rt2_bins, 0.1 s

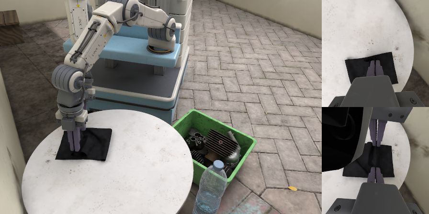R 765 10 358, 53 9 -85, 22 -97 4, 3. L 858 34 361, 12 -5 -99, 13 -99 7, 3. Camera 1322 392 960, -77 -14 -62, -21 98 4

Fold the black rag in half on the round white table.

0 127 132 137 129 127 132 253 127 133 137 127 127 129 252
